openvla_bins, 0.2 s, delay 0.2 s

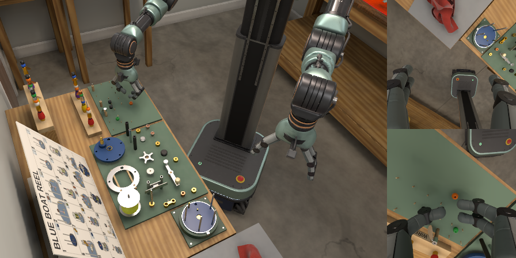R -257 -135 1365, -8 66 75, 91 35 -21, 17, tips 0 -17 129, 12 16 131, -12 17 130. L 226 82 879, -7 66 75, -92 -34 21, 126, tips 0 75 145, 12 -74 147, -12 -74 147. Base. Camera 1007, 7 -66 -75

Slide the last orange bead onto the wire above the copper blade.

128 128 128 127 129 128 35 128 128 128 128 128 128 128 128 128 128 128 128 128 128 128 255 128 128 128 128 128 128 128 128 128 128 128 128
